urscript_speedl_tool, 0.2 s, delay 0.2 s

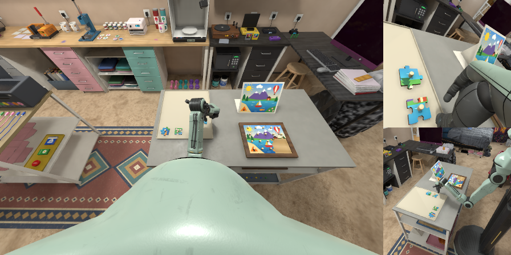R 107 699 525, 0 100 0, 76 0 64, 14, tips 20 33 148, 21 79 150, 8 52 89, -13 49 80. Base. Head 0 57. Camera 774, -1 84 54, 100 1 0

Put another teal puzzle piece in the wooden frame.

speedl(in_tool([0.033, -0.007, 0.061, 0.01, 0.00, 0.01]), a=5)
rq_move(225)
set_thumb([0.000, 0.000, 0.000])
set_index([0.000, 0.000, 0.000])
set_middle([0.000, 0.000, 0.000])
set_ring([0.000, 0.000, 0.000])
set_base([0.000, 0.000, 0.00])
set_head([0.00, 0.00])
